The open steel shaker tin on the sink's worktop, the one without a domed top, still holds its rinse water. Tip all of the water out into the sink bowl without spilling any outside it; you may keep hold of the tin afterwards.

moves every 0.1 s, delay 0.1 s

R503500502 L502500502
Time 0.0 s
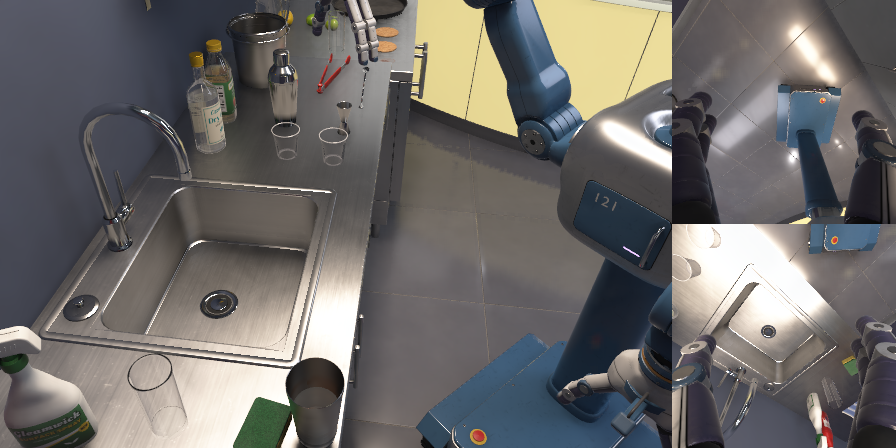C541 R497600488500600500561500421126t500425646i512574647m488574647e570577512 L581661333500600500440500580126t500575645i512426647m488426647e646574382

R504502498499503498500 L502498501
R503507491497506496500
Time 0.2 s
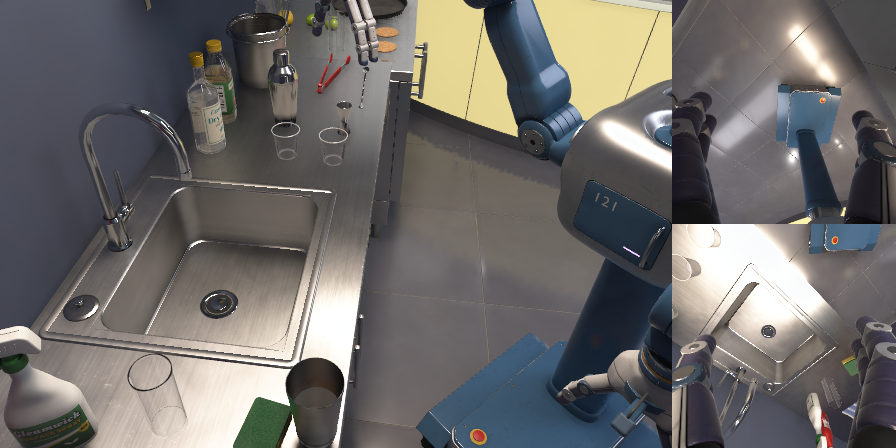C541 R497599488500600500561500421126t500425646i512574647m488574647e570577512 L581661333500600500440500580126t500575645i512426647m488426647e646574382

R502514483495509494500 L501499501
R501519476494511491500
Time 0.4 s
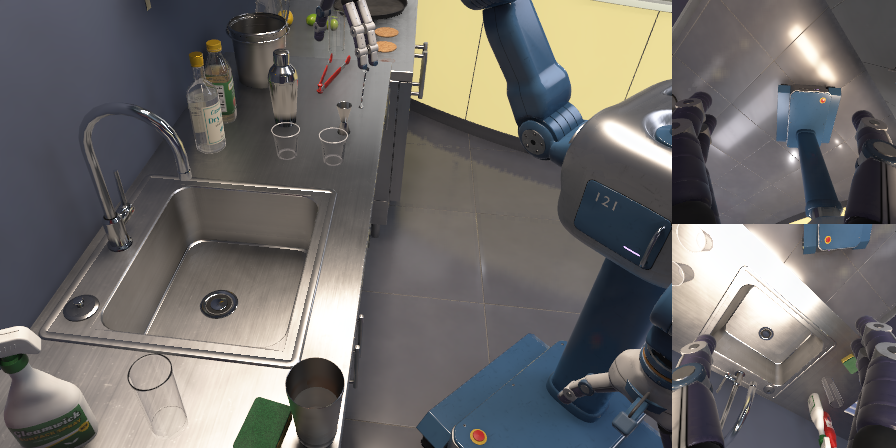C541 R497601485503600497556496418126t500425646i512574647m488574647e569577511 L581660333500600500440500580126t500575645i512426647m488426647e647574382

R501521473493513490500
R501522472493514489500
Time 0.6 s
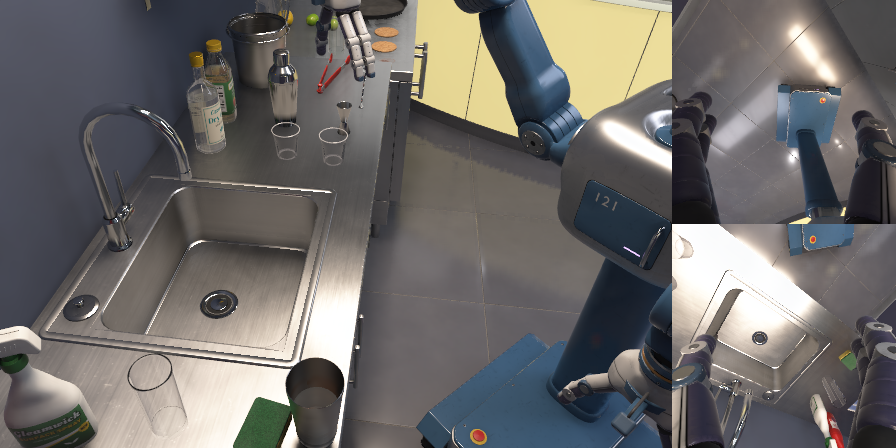C541 R497605479510599493549489413126t500425646i512574647m488574647e567578509 L581660333500600500440500580126t500575645i512426647m488426647e646574382

R502522472493514489500
R501523471493514489500
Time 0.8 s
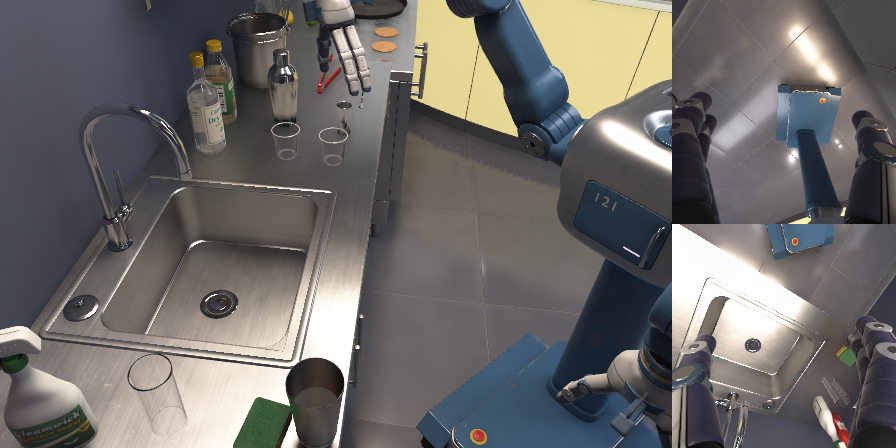C541 R496610473517598487538481410126t500425646i512574647m488574647e564580507 L581661333500600500440500580126t500575645i512426647m488426647e646574382

R500523471493514489500
R500523471494514489500
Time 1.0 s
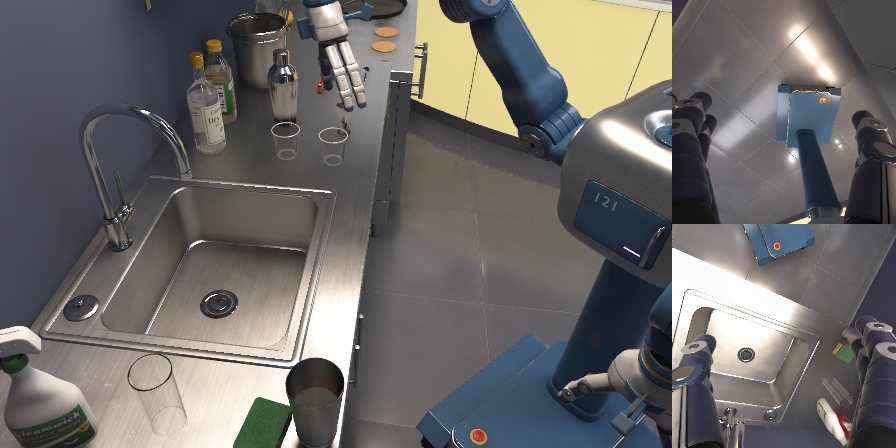C541 R496615466523595480527474407126t500425646i512574647m488574647e561581505 L581660333500600500440500580126t500575645i512426647m488426647e646574382

R500523472494514489500
R501523472494514489500
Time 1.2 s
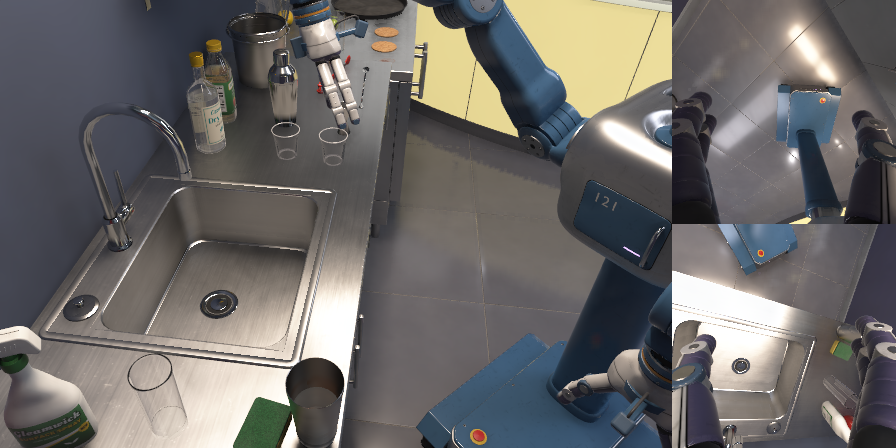C541 R495619459528592474516469406126t500425646i512574647m488574647e558583503 L581660333500600500440500580126t500575645i512426647m488426647e647574382

R500522471494515488500
R500521472494514488500
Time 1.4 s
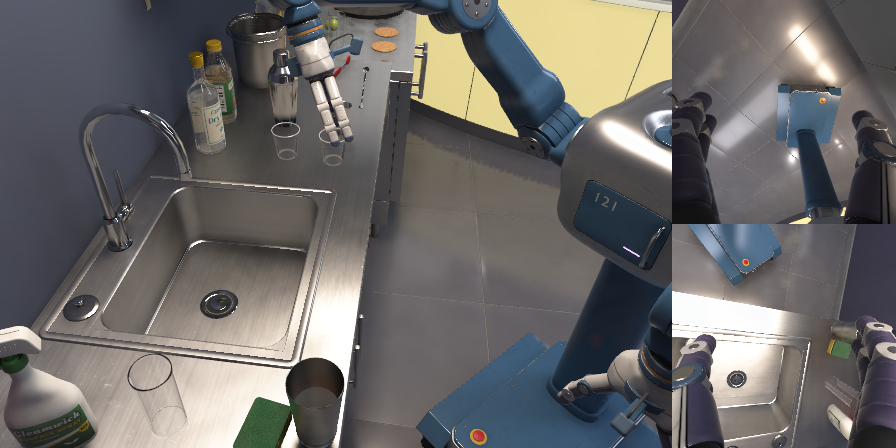C541 R495624452533589468504464407126t500425646i512574647m488574647e556585501 L581661333500600500440500580126t500575645i512426647m488426647e647574382

R500522471494514488500
R499522471494514489500
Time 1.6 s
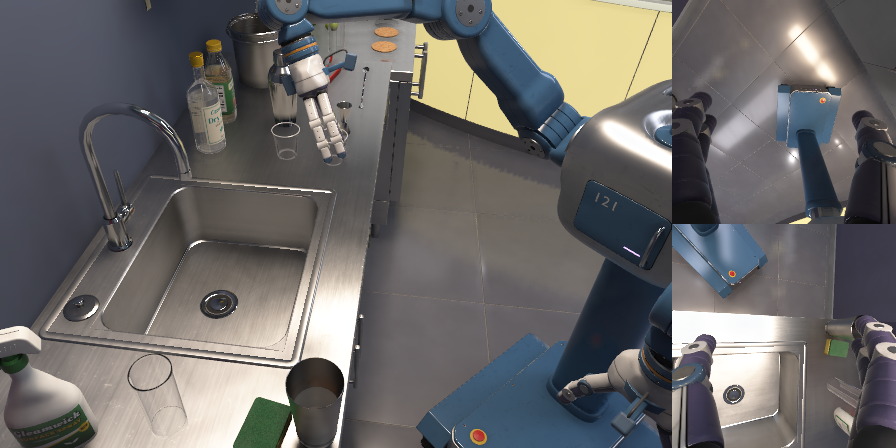C541 R494628446537584461491461408126t500425646i512574647m488574647e553587499 L581660333500600500440500580126t500575645i512426647m488426647e647574382

R499520471494514489500
R500519471494515488500
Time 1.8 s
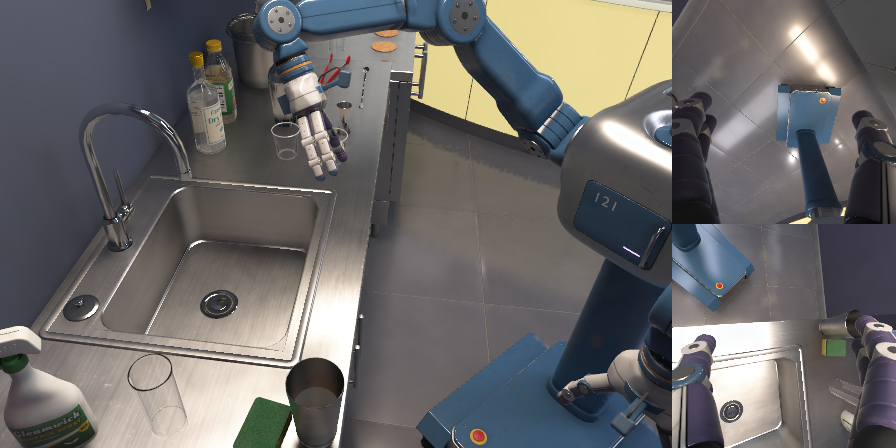C541 R493633439540579454479459411126t500425646i512574647m488574647e551589497 L581661333500600500440500580126t500575645i512426647m488426647e647574382

R500519472494514488500
R499518473494514489500
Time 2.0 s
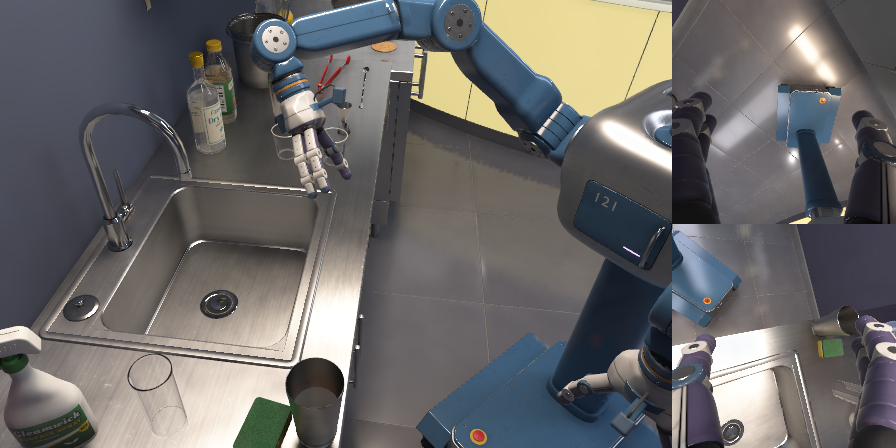C541 R492637432541574446466458416126t500425646i512574647m488574647e549591495 L581660333500600500440500580126t500575645i512426647m488426647e647574382

R499517473494514489500
R499516473494514488500
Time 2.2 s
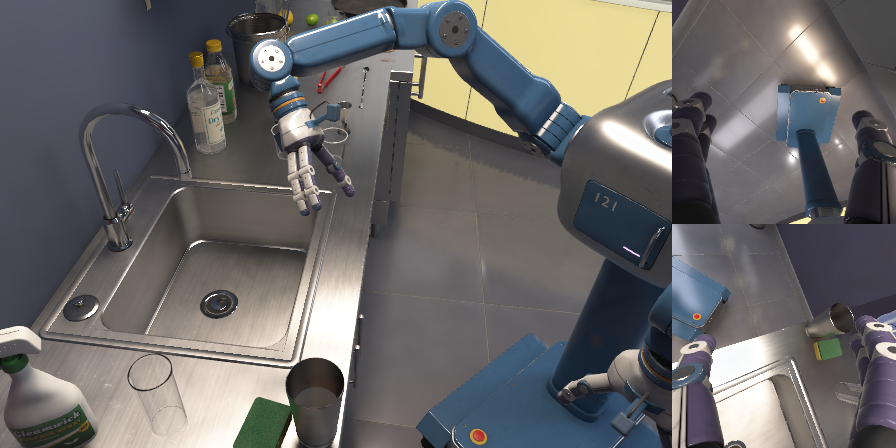C541 R492640426542568440455458421126t500425646i512574647m488574647e547593494 L581661333500600500440500580126t500575645i512426647m488426647e647574382

R499517472495514488500
R498516473495514488500t500501500i500499500m500499500
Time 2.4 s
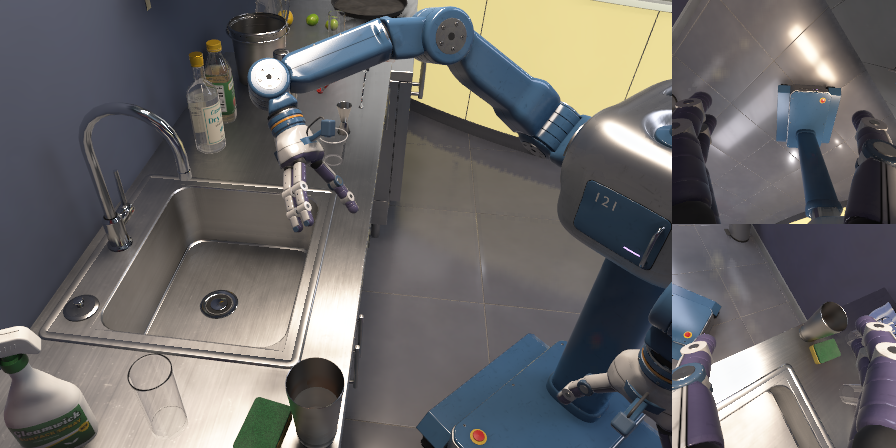C541 R491644419542562433443460428126t500425646i512574647m488574647e545595492 L581660333500600500440500580126t500575645i512426647m488426647e647574382

R497515473495514488500t500503501i500497501m500497501
R497515473495514488500t500512504i500491503m500491503
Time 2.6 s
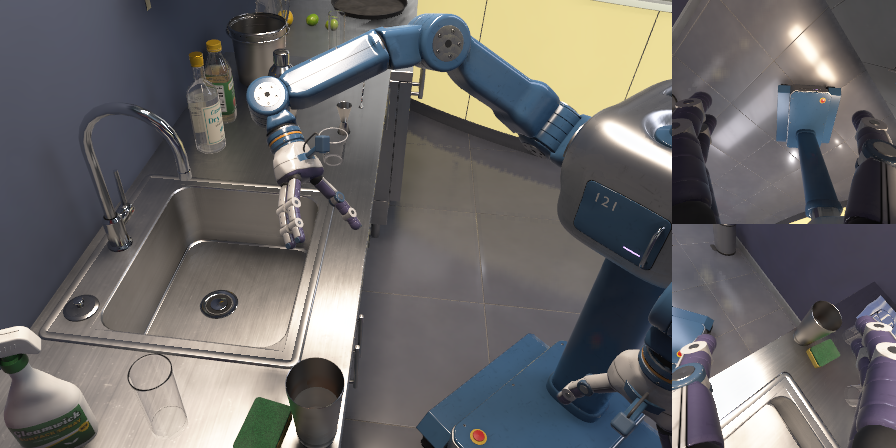C541 R490647413540556427433464435126t500426646i512573647m488573647e544597490 L581660333500600500440500580126t500575645i512426647m488426647e647574382

R498515474495514488500t500504500i500496500m500496500
R498515474495514488500t500502499
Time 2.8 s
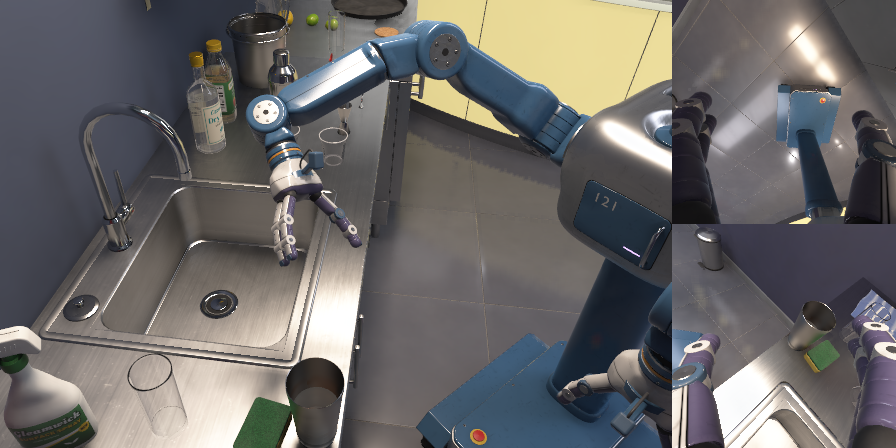C541 R488651406538550422424468443121t500431648i512569648m488569648e543600487 L581660333500600500440500580126t500575645i512426647m488426647e647574382

R497514474495515488500t500499497i500500498m500500498
R497514475495515489500t500501499i500498499m500498499
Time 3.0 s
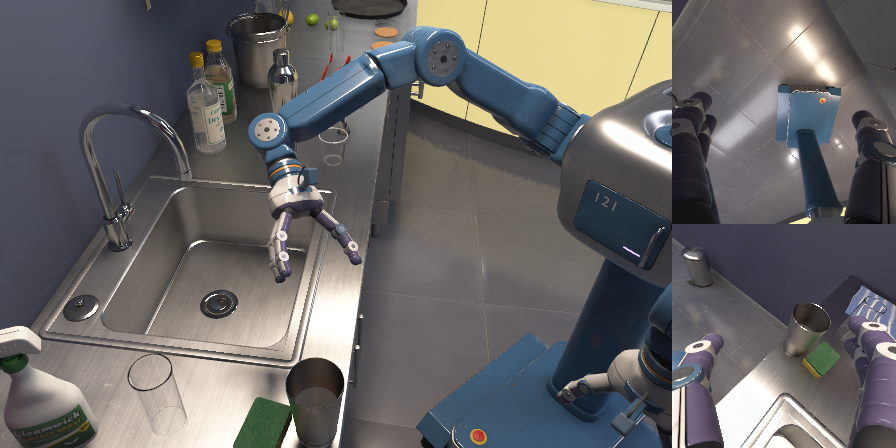C541 R487654400534544417416474452119t500431646i512568648m488568648e542601485 L581660333500600500440500580126t500575645i512426647m488426647e647574382

R498515475495514489500t500503499i500497499m500497499
R498515475495514488500t500504500i500496500m500496500
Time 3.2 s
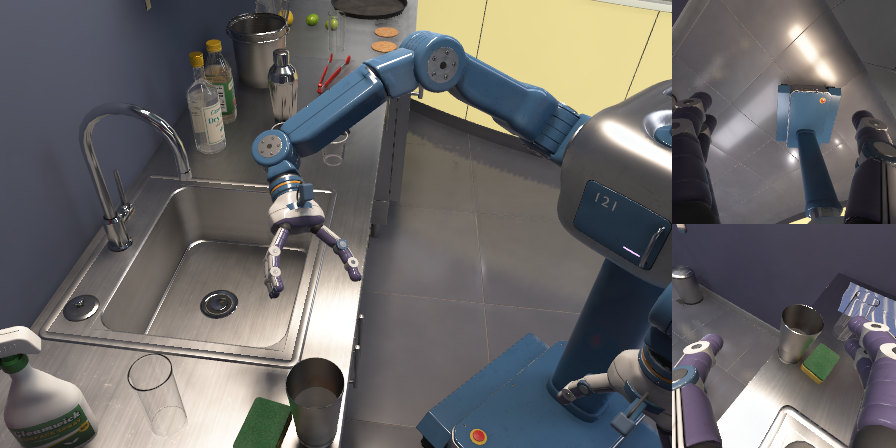C541 R486657394529538412410480462117t500432646i512566647m488566647e541603482 L581660333500600500440500580126t500575645i512426647m488426647e647574382

R498514475496514488500t500507501i500496501m500496501
R498515476496514489500t500501500i500499500m500499500
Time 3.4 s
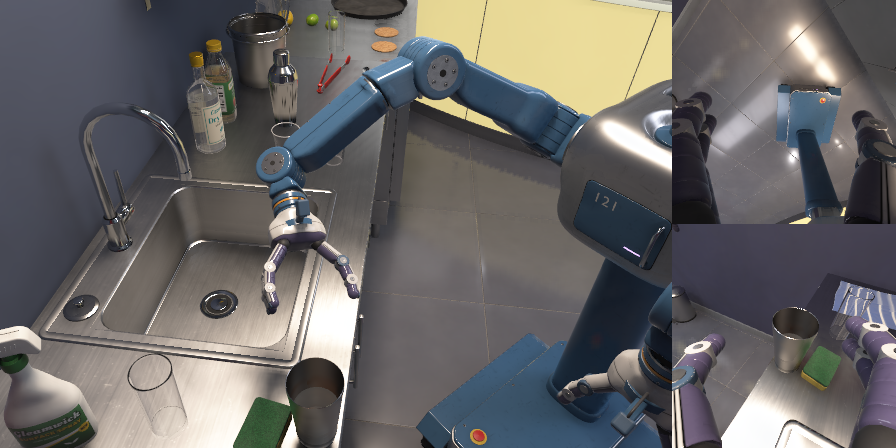C541 R485660389524533408405487471112t500435646i512564647m488564647e541604479 L581660333500600500440500580126t500575645i512426647m488426647e647574382

R499512480496512491500t500508502i500493501m500493501
R501510485497509493500t500498500i500501500m500501500
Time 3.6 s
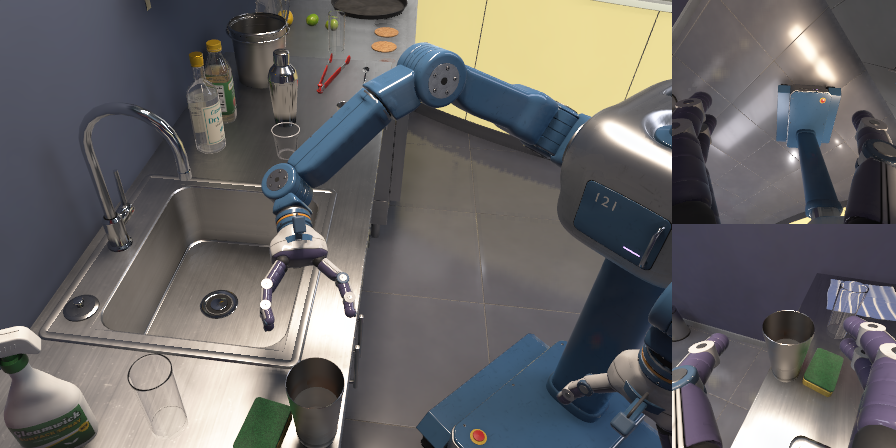C541 R484664383517529406402494480108t500437646i512563647m488563647e541606476 L581661333500600500440500580126t500575645i512426647m488426647e647574382

R501506492499506496500t500507501i500494501m500494501
R501502498499503498500t500496499i500503499m500503499
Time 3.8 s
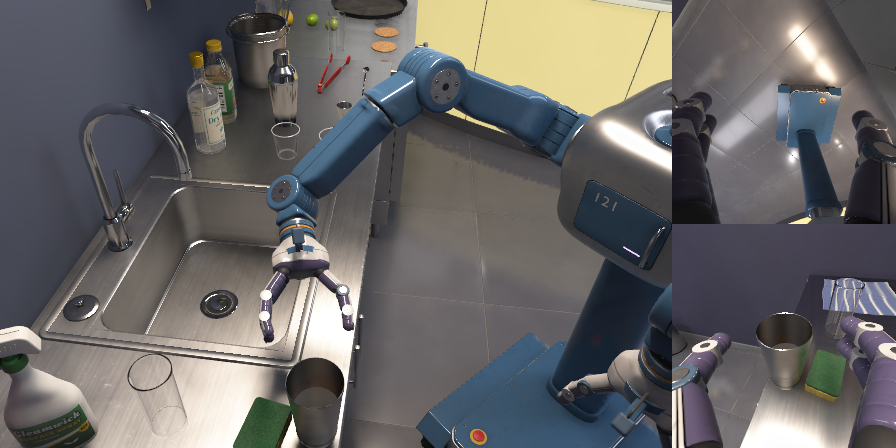C541 R484666380514526404401499486105t500439647i512561647m488561647e541607473 L581661333500600500440500580126t500575645i512426647m488426647e647574382

hold
hold
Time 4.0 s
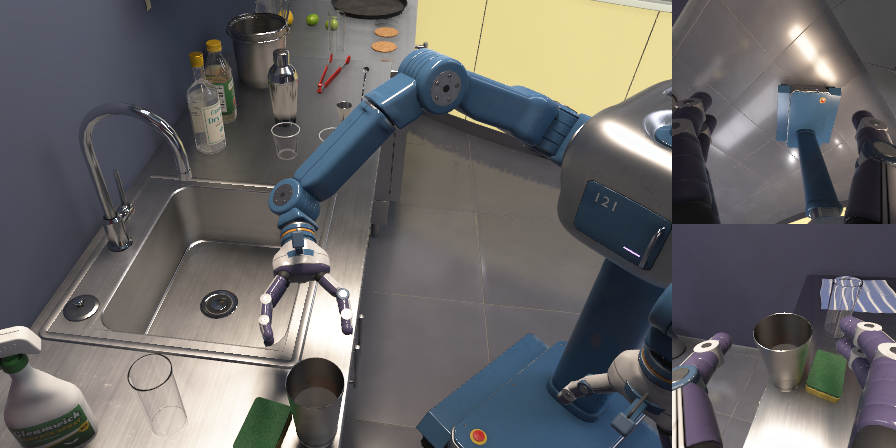C541 R484666379512526404401500487104t500439647i512560647m488560647e541607472 L581660333500600500440500580126t500575645i512426647m488426647e647574382

Rt500498499
hold
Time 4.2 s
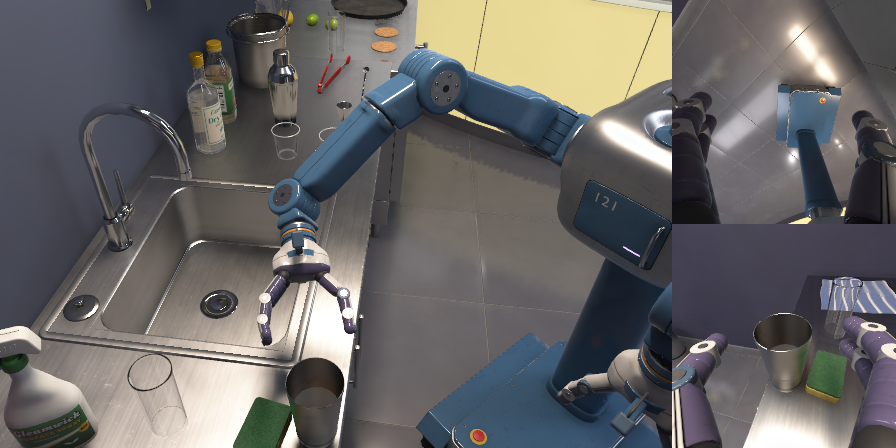C541 R484666379512526404401500487109t500436646i512562647m488562647e541607472 L581660333500600500440500580126t500575645i512426647m488426647e647574382

hold
R503497503
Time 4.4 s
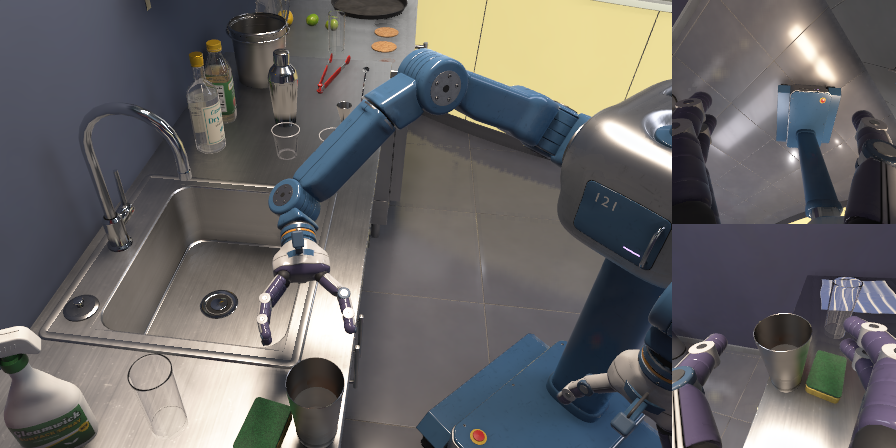C541 R484666379512526404401500487110t500436646i512563647m488563647e541607472 L581660333500600500440500580126t500575645i512426647m488426647e647574382

hold
hold
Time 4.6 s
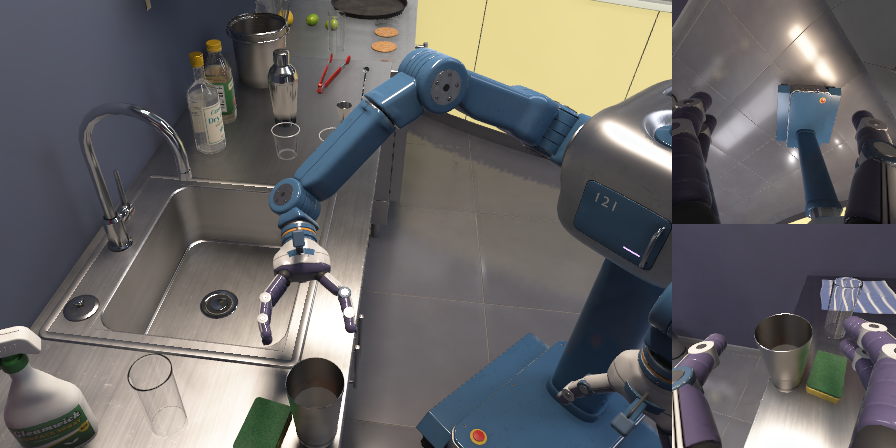C541 R484665380512526404401500487110t500436645i512563647m488563647e541607472 L581661333500600500440500580126t500575645i512426647m488426647e646574382

hold
R502508498t500502500i500499500m500499500
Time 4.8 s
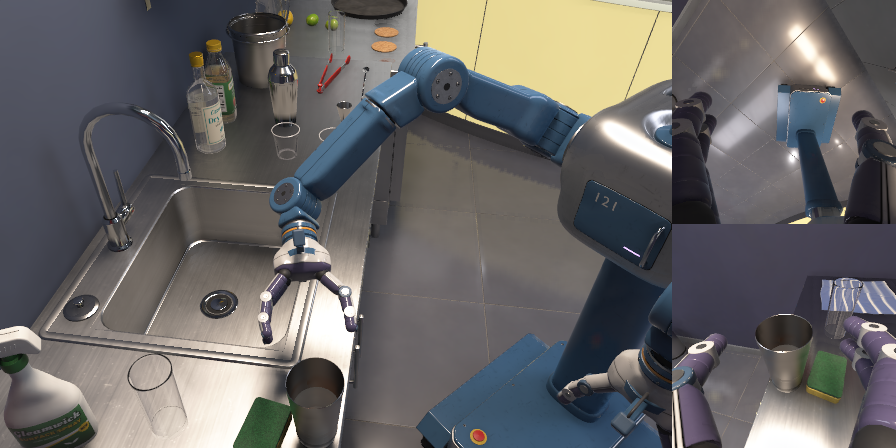C541 R484665380512526404401500487110t500436645i512563647m488563647e541607473 L581660333500600500440500580126t500575645i512426647m488426647e647574382

R503517493t500508501i500495501m500495501
R504528486t500506500i500495500m500495500
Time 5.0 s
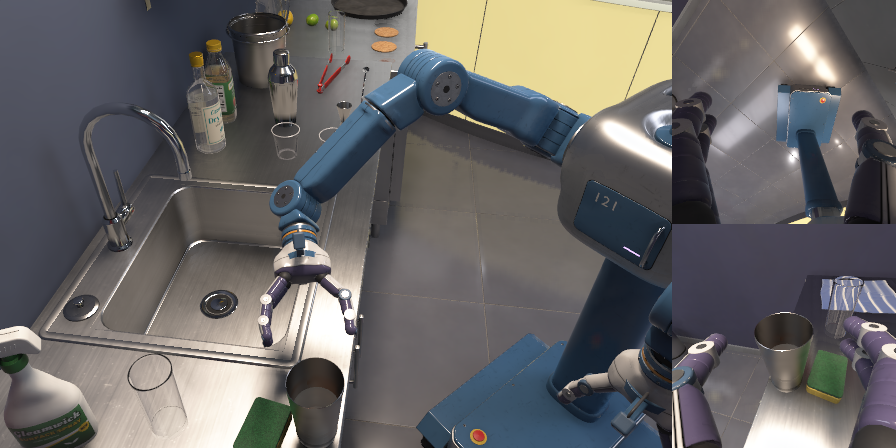C541 R484668379512526404401500487108t500437645i512562647m488562647e541608472 L581660333500600500440500580126t500575645i512426647m488426647e647574382

R504534482t500510500i500490500m500490500
R504534481t500502500i500497500m500497500
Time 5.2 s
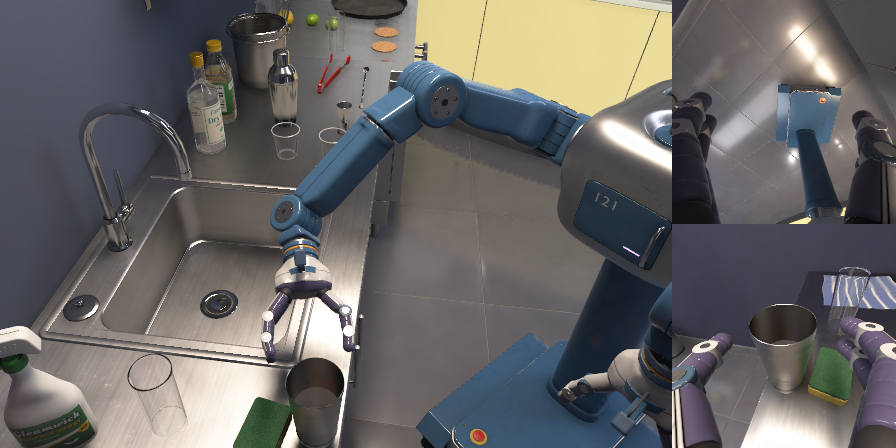C541 R484674375513526404401500487099t500442646i512558647m488558647e540611468 L581660333500600500440500580126t500575645i512426647m488426647e647574382

R505530482t500510501i500492501m500492501
R506525484t500503500i500495500m500495500
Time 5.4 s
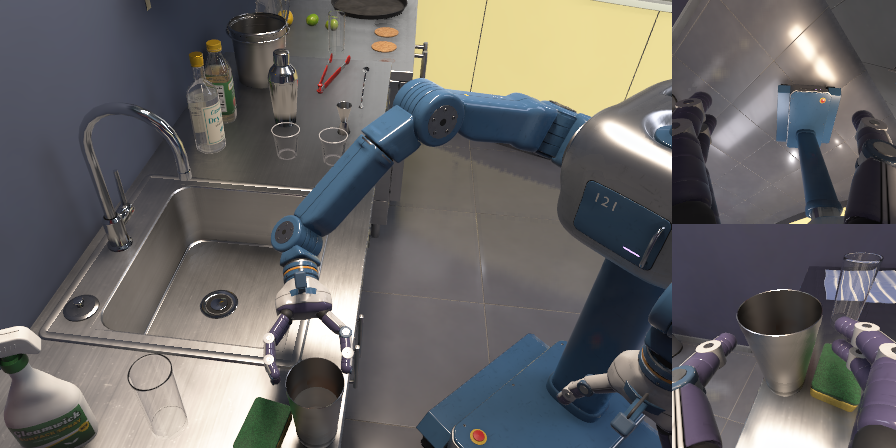C541 R485681370513526404401500487093t500445646i512555647m488555647e539617464 L581661333500600500440500580126t500575645i512426647m488426647e647574382

R506519487t500507500i500490500m500490500
R505512490t500505499i500490499m500490499
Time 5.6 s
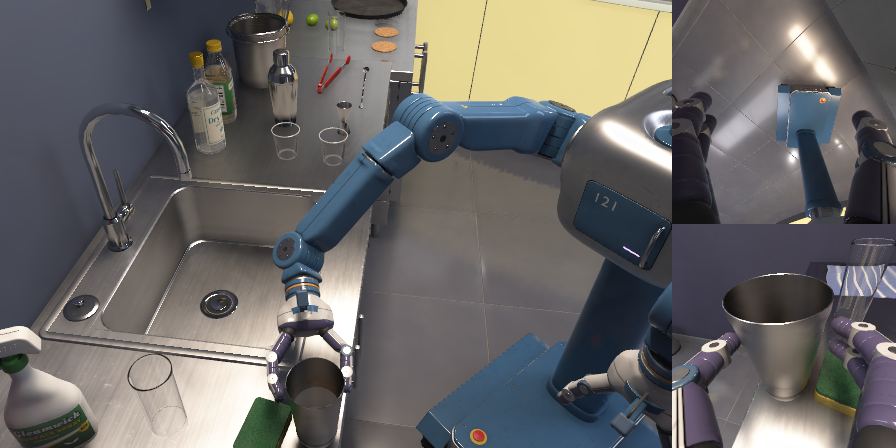C541 R485687367513526404401500487084t500450646i512551647m488551647e539623460 L581661333500600500440500580126t500575645i512426647m488426647e647574382

R504507494t500507500i500489500m500489500
R503502498t500496500i500488500m500488500
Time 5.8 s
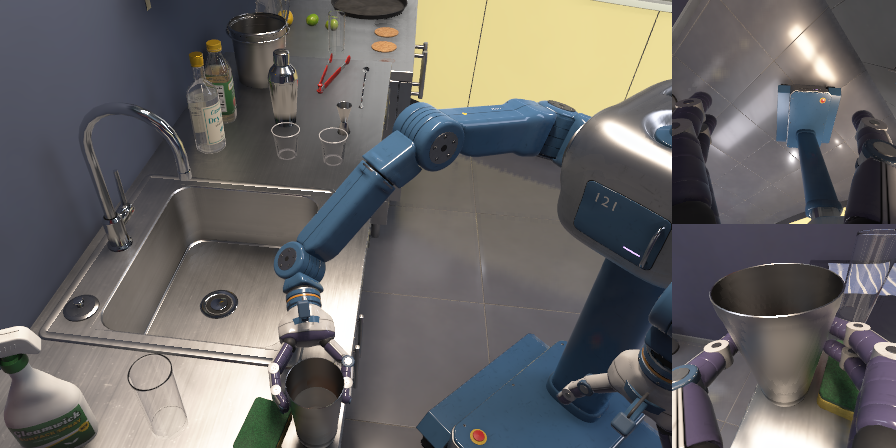C541 R486689364513526404401500487075t500452646i512545647m488544647e539626458 L581660333500600500440500580126t500575645i512426647m488426647e647574382

R503500501t500497500i500499500m500497500
Rt500509499i500494499m500495499
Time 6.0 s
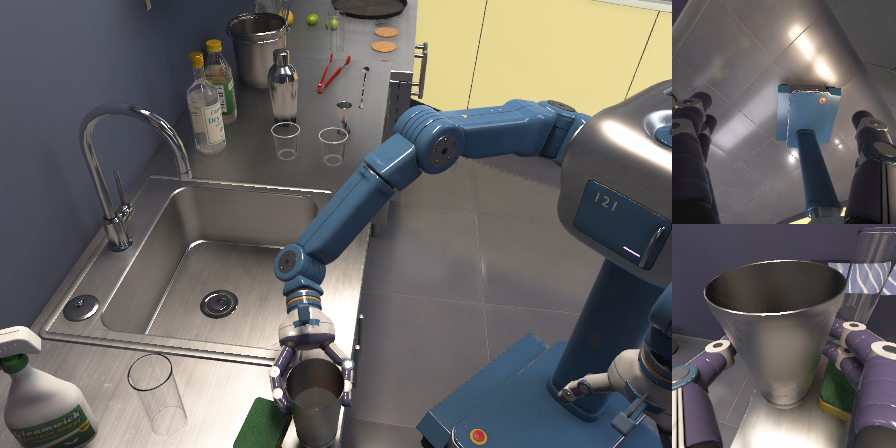C541 R486690364512526404401500487074t500450646i512541647m488540647e539627457 L581660333500600500440500580126t500575645i512426647m488426647e647574382

Rt500523498i500490499m500491499
Rt500529496i500483497m500484497
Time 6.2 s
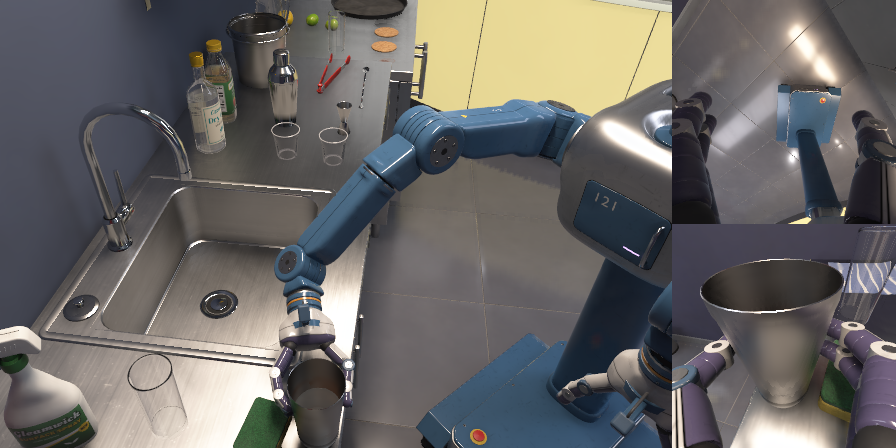C541 R486690363512526404401500487072t500451646i512541647m488540647e539627457 L581660333500600500440500580126t500575645i512426647m488426647e647574382

Rt500526497
Rt500529495i500478496m500479496
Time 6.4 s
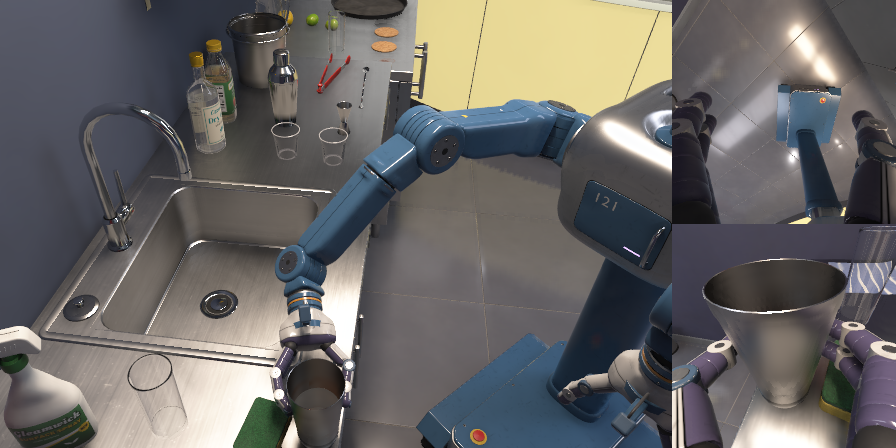C541 R486690363512526404401500487070t500453645i512541647m488540646e539627457 L581660333500600500440500580126t500575645i512426647m488426647e647574382

hold
R502498503m500480497
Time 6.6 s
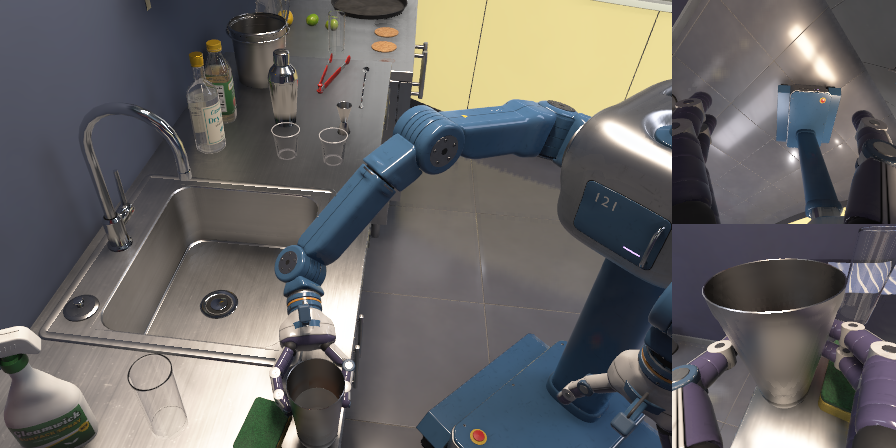C541 R486690363512526404401500487070t500453645i512541646m488539646e539627457 L581661333500600500440500580126t500575645i512426647m488426647e647574382

Ri500479497
R502498503
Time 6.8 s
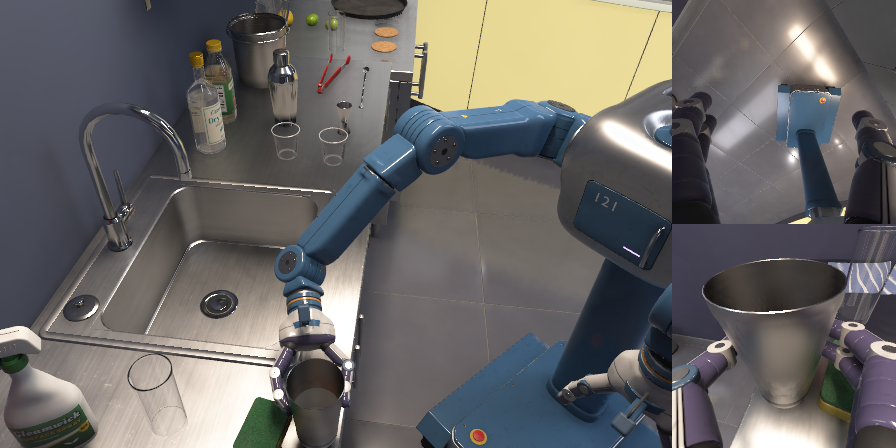C541 R486690363512526404401500487070t500453645i512541646m488539646e539627457 L581661333500600500440500580126t500575645i512426647m488426647e647574382

hold
hold
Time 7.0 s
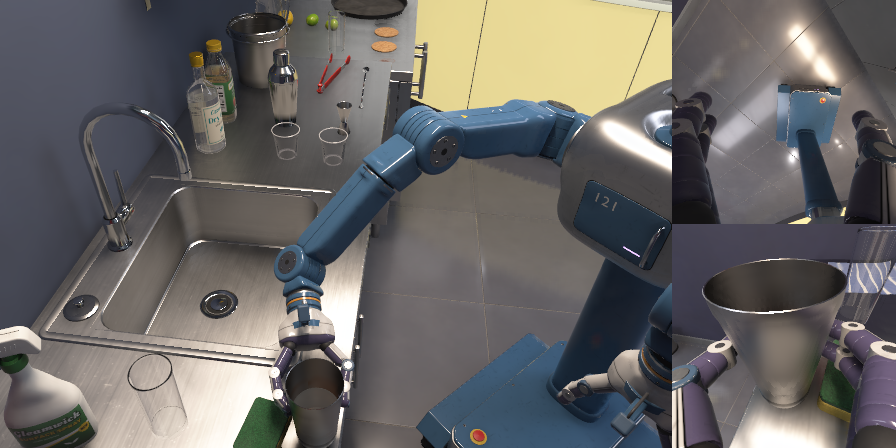C541 R486690363512526404401500487070t500453645i512541646m488540646e539627457 L581661333500600500440500580126t500575645i512426647m488426647e647574382

hold
R503493503
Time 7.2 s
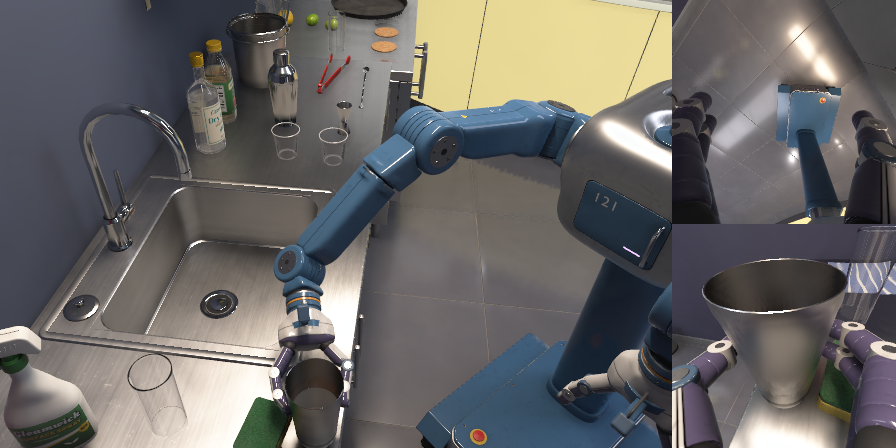C541 R485690363512526404401500487070t500453645i512541646m488540646e539627457 L581661333500600500440500580126t500575645i512426647m488426647e647574382

R502487504
R500478509
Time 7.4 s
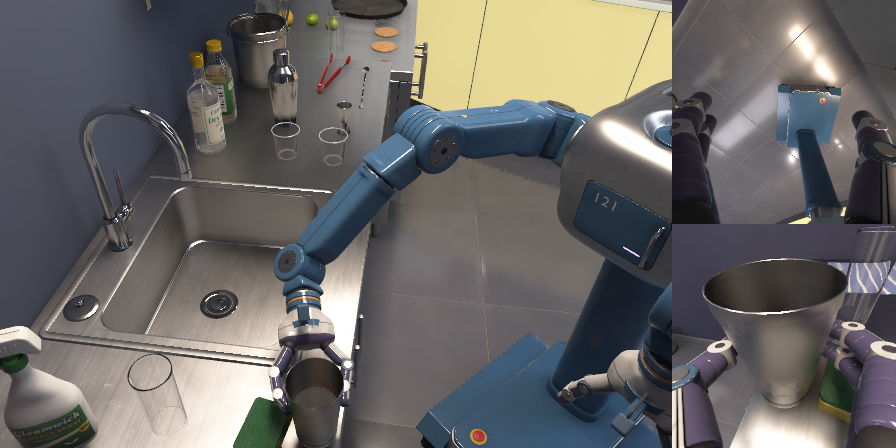C541 R485689364512526404401500487070t500453645i512541646m488540646e539627457 L581661333500600500440500580126t500575645i512426647m488426647e647574382

R498475515500501500500
R494472525500502500500
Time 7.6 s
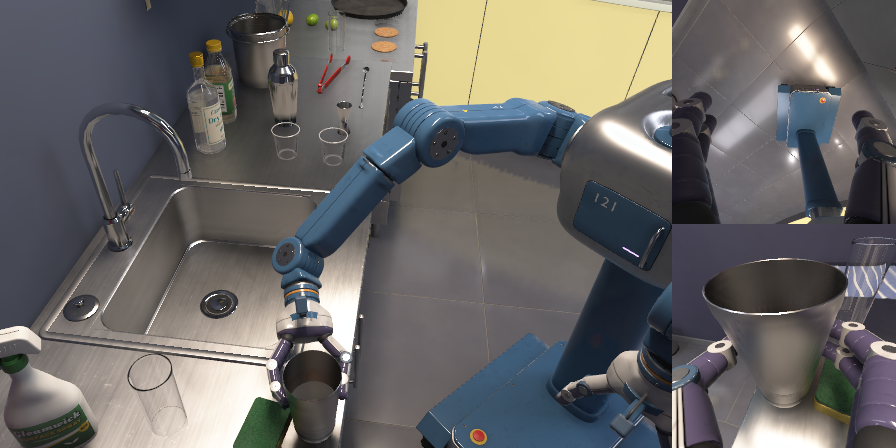C541 R485685365512526404401500488070t500454645i512541646m488540646e539624458 L581661333500600500440500580126t500575645i512426647m488426647e647574382

R489474535500504500500
R485480544500506501500
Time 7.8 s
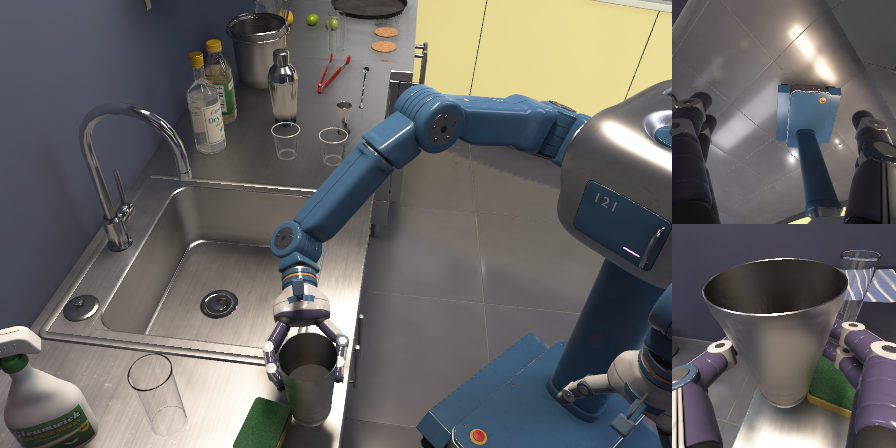C541 R483680370510526404401500489070t500454645i512541647m488540646e539619462 L581661333500600500440500580126t500575645i512426647m488426647e647574382

R482486550500507501500
R480492553500507500500
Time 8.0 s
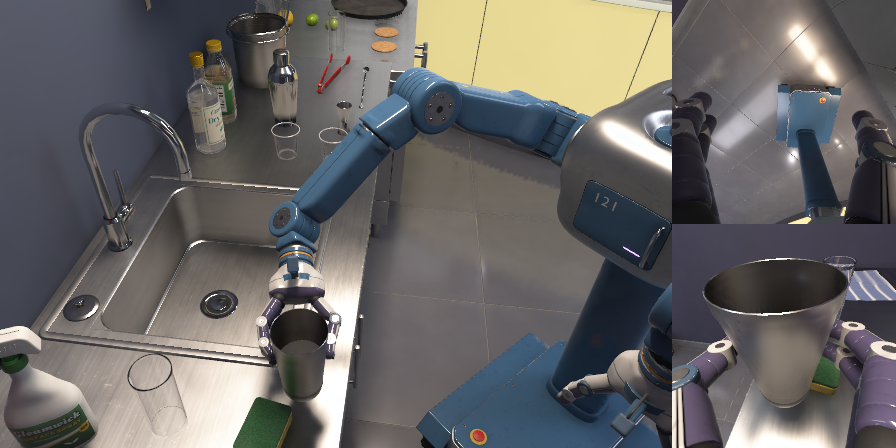C541 R479676380505526404400499494070t500454645i512541646m488540646e538614468 L581661333500600500440500580126t500575645i512426647m488426647e646574382

R479495554500508500500
R479498554500508500500
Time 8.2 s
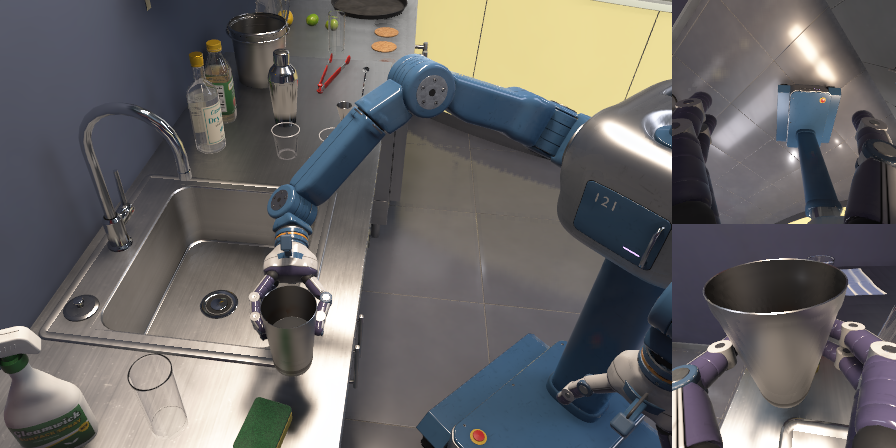C541 R474675390501526403400500499070t500454645i512541646m488540646e537612477 L581661333500600500440500580126t500575645i512426647m488426647e646574382

R480500553500507500500
R480503553501506500500
